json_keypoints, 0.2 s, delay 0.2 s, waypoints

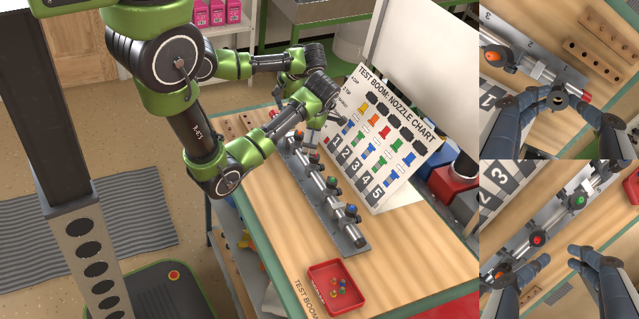R 549 -110 1046, -11 -11 -99, -69 -70 16, 25, tips 0 -22 145, 12 21 147, -12 20 146. L 616 118 1008, 0 0 -100, -35 94 0, 22, tips 0 20 144, 12 -19 146, -12 -19 146. Base. Camera -94 -806 1904, 36 61 -70, 88 -48 3
{"right": {"points": [561.6, -97.2, 1164.8, 564.1, -94.6, 1042.8, 533.0, -126.3, 1049.7], "thumb": [0.0, -21.6, 145.3], "index": [11.5, 21.1, 147.0], "middle": [-11.5, 19.8, 146.1]}, "left": {"points": [616.1, 118.1, 1128.0, 608.5, 138.1, 1008.1, 623.1, 98.7, 1008.0], "thumb": [0.0, 19.8, 144.3], "index": [11.5, -19.5, 146.1], "middle": [-11.5, -19.2, 146.4]}, "base": [0.0, 0.0, 0.000]}

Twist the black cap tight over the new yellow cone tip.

{"right": {"points": [561.9, -96.6, 1165.6, 564.2, -94.2, 1043.6, 533.3, -125.6, 1050.5], "thumb": [0.0, -22.2, 145.2], "index": [11.5, 21.4, 146.8], "middle": [-11.5, 20.1, 146.1]}, "left": {"points": [616.2, 118.4, 1126.0, 610.8, 131.0, 1006.0, 620.7, 105.7, 1006.0], "thumb": [0.0, -3.6, 133.4], "index": [11.5, 0.9, 138.3], "middle": [-11.5, 2.6, 136.7]}, "base": [0.0, -0.2, 0.000]}
